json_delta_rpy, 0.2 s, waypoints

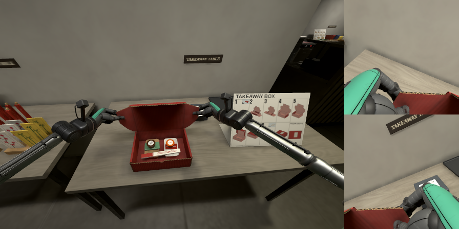R 597 -170 982, 34 80 -50, 92 -39 0, 0, tips 15 39 123, 23 50 125, 6 53 125, -10 40 61, -21 40 55. L 590 195 982, 36 -78 -50, -91 -42 0, 0, tips 14 -40 123, 21 -51 125, 7 -53 125, -9 -40 60, -21 -40 54. Base. Head -5 35. Camera 119 -8 1365, 77 -7 -63, -9 -100 1

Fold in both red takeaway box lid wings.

{"right": {"position": {"x": -2.8, "y": -0.1, "z": -0.4}, "rotation": {"roll": 0.0, "pitch": 0.0, "yaw": -4.5}, "thumb": {"thumb_x": 4.7, "thumb_y": 31.4, "thumb_z": -16.3}, "index": {"index_x": -4.7, "index_y": -16.6, "index_z": -8.0}, "middle": {"middle_x": -1.4, "middle_y": -17.4, "middle_z": -10.7}, "ring": {"ring_x": 0.0, "ring_y": 0.0, "ring_z": -2.3}, "little": {"little_x": 0.1, "little_y": 0.0, "little_z": -1.5}}, "left": {"position": {"x": -2.8, "y": -0.1, "z": -1.4}, "rotation": {"roll": 0.0, "pitch": 0.0, "yaw": 5.0}, "thumb": {"thumb_x": 5.8, "thumb_y": -31.1, "thumb_z": -17.2}, "index": {"index_x": -1.7, "index_y": 17.2, "index_z": -8.0}, "middle": {"middle_x": -2.9, "middle_y": 17.8, "middle_z": -11.2}, "ring": {"ring_x": 0.0, "ring_y": -1.0, "ring_z": -3.0}, "little": {"little_x": 0.1, "little_y": 0.0, "little_z": -1.5}}}
